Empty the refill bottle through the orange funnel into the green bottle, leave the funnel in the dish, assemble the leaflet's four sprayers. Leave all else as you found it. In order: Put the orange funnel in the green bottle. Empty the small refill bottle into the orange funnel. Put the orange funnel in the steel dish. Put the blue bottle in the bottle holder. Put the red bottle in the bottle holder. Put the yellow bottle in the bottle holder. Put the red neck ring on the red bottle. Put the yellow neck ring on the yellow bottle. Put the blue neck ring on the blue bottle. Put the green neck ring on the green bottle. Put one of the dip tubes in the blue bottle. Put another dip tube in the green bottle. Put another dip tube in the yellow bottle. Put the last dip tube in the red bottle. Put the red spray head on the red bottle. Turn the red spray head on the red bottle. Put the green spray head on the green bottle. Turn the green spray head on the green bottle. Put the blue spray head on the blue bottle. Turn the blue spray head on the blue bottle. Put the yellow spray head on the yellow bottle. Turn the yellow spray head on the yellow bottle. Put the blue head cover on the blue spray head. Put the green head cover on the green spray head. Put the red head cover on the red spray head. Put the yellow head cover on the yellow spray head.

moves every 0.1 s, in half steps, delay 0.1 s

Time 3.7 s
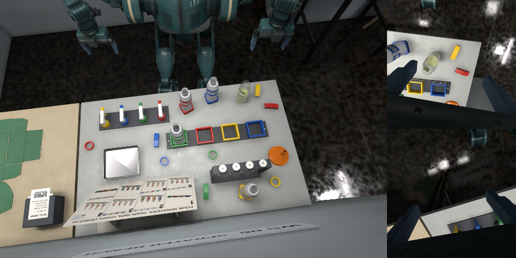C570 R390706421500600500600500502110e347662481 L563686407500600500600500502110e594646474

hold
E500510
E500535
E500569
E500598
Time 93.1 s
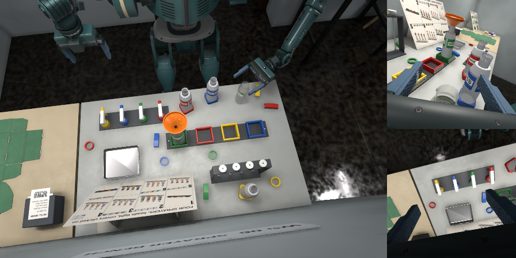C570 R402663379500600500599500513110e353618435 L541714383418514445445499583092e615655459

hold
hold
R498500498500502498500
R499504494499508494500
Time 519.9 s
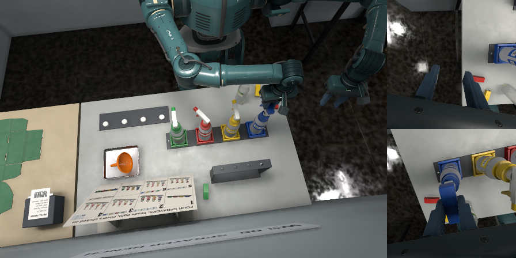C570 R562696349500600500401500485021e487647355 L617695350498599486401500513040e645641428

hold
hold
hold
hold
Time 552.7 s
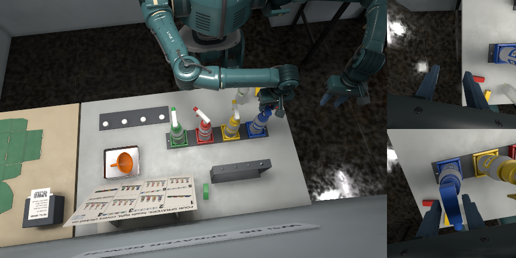C570 R561703350500600500401500486036e487650355 L617695350498599486401500513040e645641428

hold
hold
hold
hold
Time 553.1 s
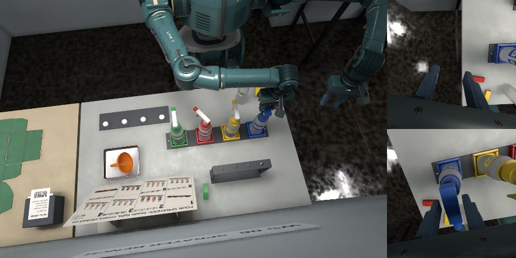C570 R561703350500600500401500486036e487650355 L617695350498599486401500513040e645641428

hold
hold
hold
hold
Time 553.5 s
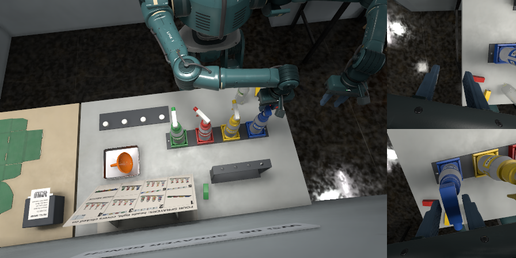C570 R561703350500600500401500486036e487650355 L617695350498599486401500513040e645641428

hold
hold
hold
hold
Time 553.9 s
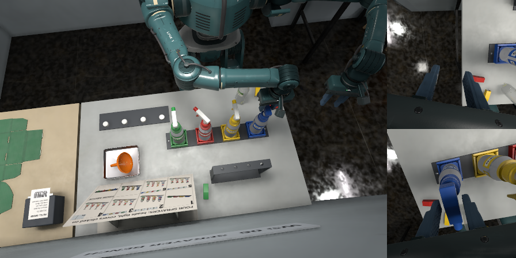C570 R561703350500600500401500486036e487650355 L617695350498599486401500513040e645641428

hold
R500498500
R500496500
R500488500
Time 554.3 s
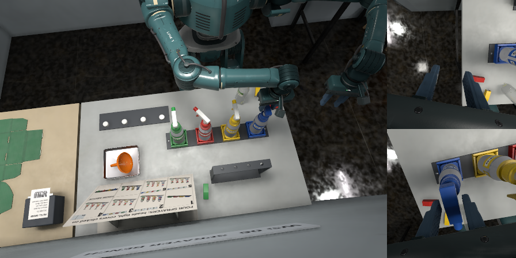C570 R561702350500600500401500486036e487650355 L617695350498599486401500513040e645641428

R498480500500500500503
R498468500
R494460499500502500509
R485458492500506500500
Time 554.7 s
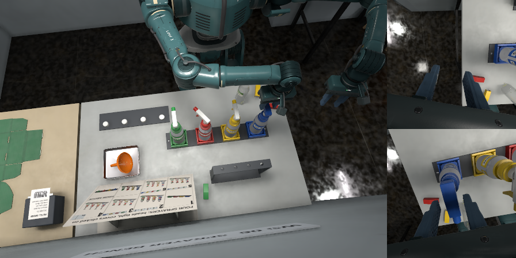C570 R561697350500600500401500486043e486648355 L617695350498599486401500513040e645641428

R472460484500510500508
R451468472500514500500
R436476462500518500508
R421488454500524500500
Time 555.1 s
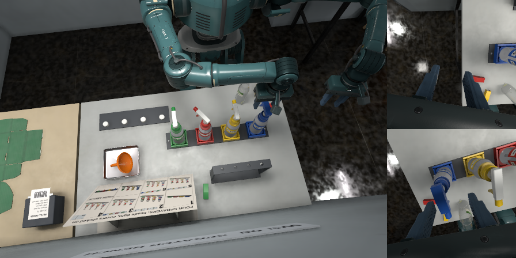C570 R553689345500600500400500494059e481644353 L618695350498599486401500513040e645641428

R412498450500528500508
R406500446500530500500
R408498446500530500508
R412498446500530500500
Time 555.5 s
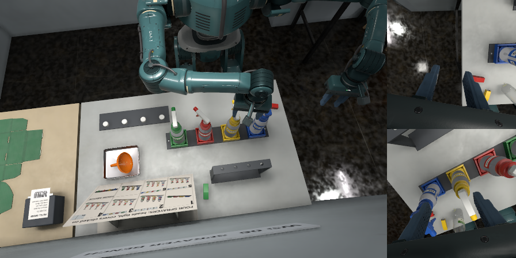C570 R535688334501600499401501515075e464644349 L617695350498599486401500513040e645641428

R418502449500530500507
R424504450498530498500
R430504453498532498508
R435504455499534496500
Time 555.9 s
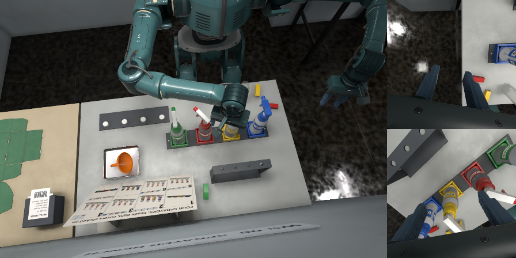C570 R518689323502600499407502536090e448644349 L617695350498599486401500513040e645641428

R441506458497534496507
R443510458497534496500
R445510457497534496507
R445512455497534496500
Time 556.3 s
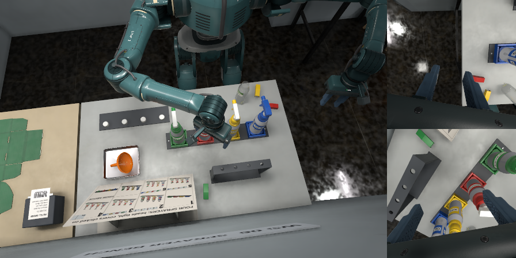C570 R505690314505600496419506558105e437646351 L617695350498599486401500513040e645641428

R445514455497534496500
R451518457497532496500
R456524464496526498500
R465538471496520498500
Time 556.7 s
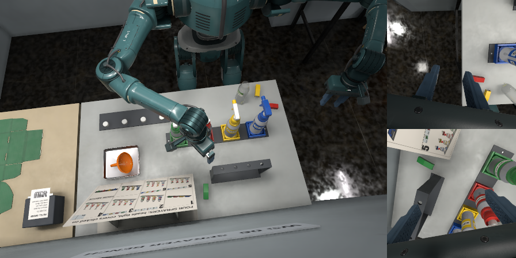C570 R494693305507599492436510576108e430648353 L617695350498599486401500513040e645641428

R475550477498514498500
R486562482500508498500
R496570485
R501576490
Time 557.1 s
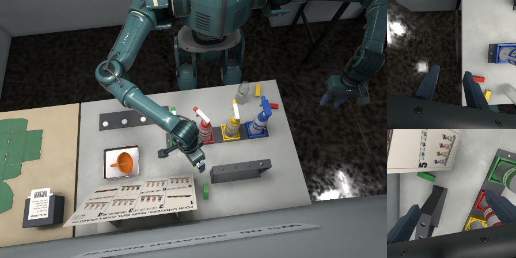C570 R489705300507599491443511581108e428652354 L617695350498599486401500513040e645641428

R501576492498500502500
R501574492
R503570492
R503564494
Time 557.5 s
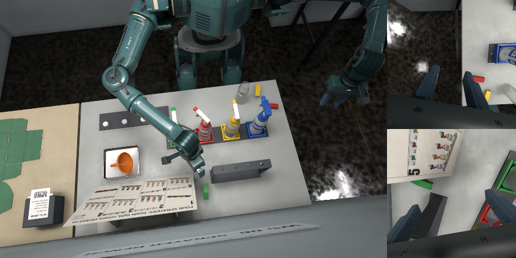C570 R490721298506599490443512581108e430659354 L617695350498599486401500513040e645641428

R501558492
R503554492
R505550493
R507546493
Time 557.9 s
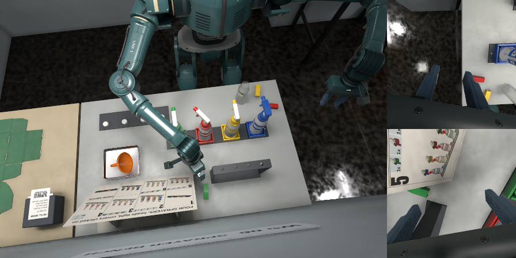C570 R490733297507599490443512581108e433665354 L617695350498599486401500513040e645641428

R507542493
R505534493
R503528494
R501520496
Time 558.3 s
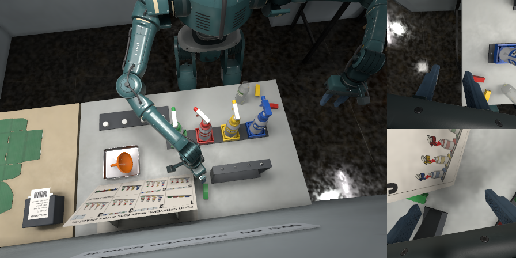C570 R491742295507599490443512581108e437670354 L617695350498599486401500513040e645641428

R501512496
hold
hold
hold
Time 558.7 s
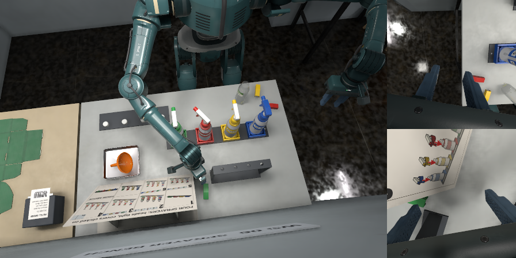C570 R491744295507599490443512581108e439671354 L617695350498599486401500513040e645641428

R500500500
hold
hold
hold
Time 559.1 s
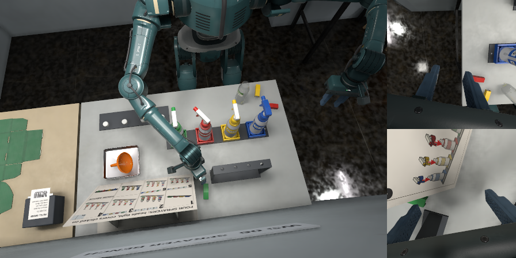C570 R492744295507599490443512581108e439671354 L617695350498599486401500513040e645641428

hold
hold
hold
hold
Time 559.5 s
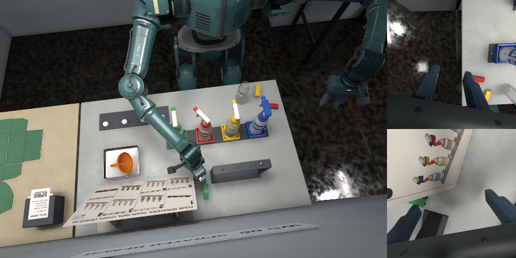C570 R492744295507599490443512581108e439671354 L617695350498599486401500513040e645641428

hold
hold
hold
hold
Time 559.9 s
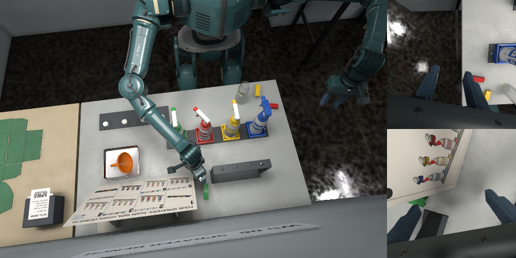C570 R492744295507599490443512581108e439671354 L617695350498599486401500513040e645641428

hold
hold
hold
hold
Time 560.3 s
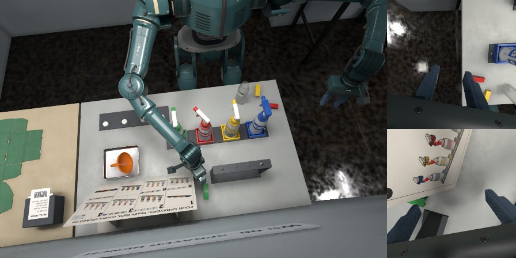C570 R492744295507599490443512581108e439671354 L617695350498599486401500513040e645641428

hold
hold
hold
hold
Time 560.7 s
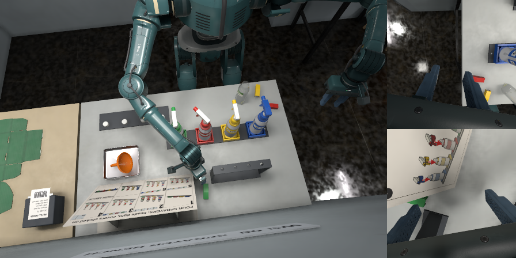C570 R492744295507599490443512581108e439671354 L617695350498599486401500513040e645641428

hold
hold
hold
hold
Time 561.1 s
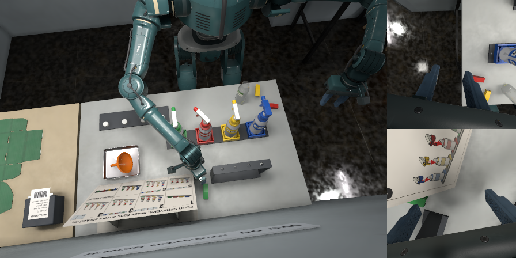C570 R492744295507599490443512581108e439671354 L617695350498599486401500513040e645641428

hold
hold
hold
hold
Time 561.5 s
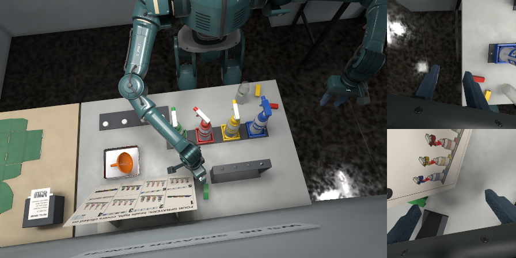C570 R492744295507599490443512581108e439671354 L617695350498599486401500513040e645641428

hold
hold
hold
hold
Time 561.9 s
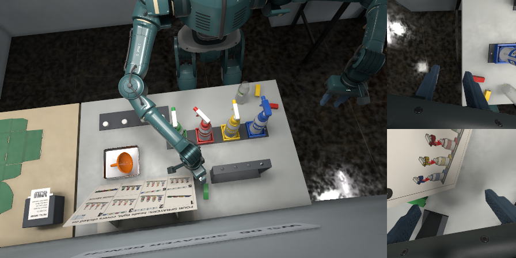C570 R492744295507599490443512581108e439671354 L617695350498599486401500513040e645641428

hold
hold
hold
hold
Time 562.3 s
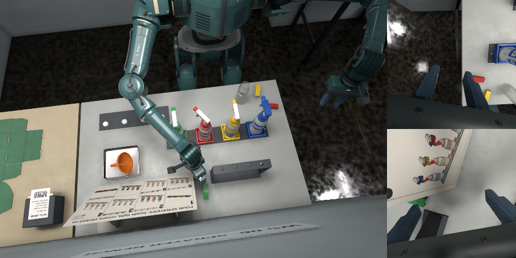C570 R492744295507599490443512581108e439671354 L617695350498599486401500513040e645641428

hold
hold
hold
hold
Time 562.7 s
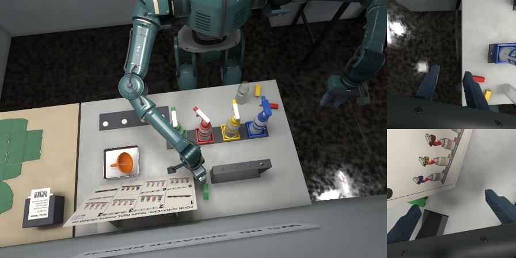C570 R492744295507599490443512581108e439671354 L617695350498599486401500513040e645641428

hold
R500502500
hold
R502506498
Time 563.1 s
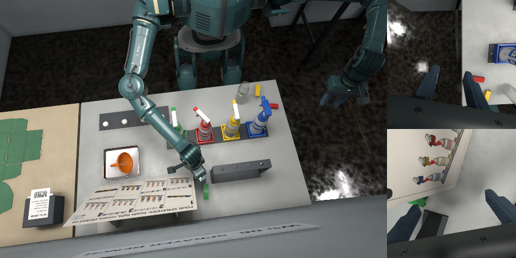C570 R492744295507599490443512581108e439671354 L617695350498599486401500513040e645641428

R504508497
R504510497
R502510496
R502510496
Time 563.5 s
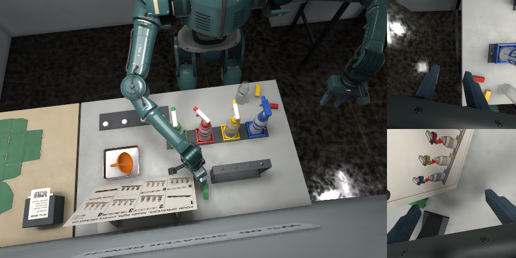C570 R492746294506599490443512581108e440672354 L617695350498599486401500513040e645641428

R505510495500502500500
R505510495
R503510494
R503510494
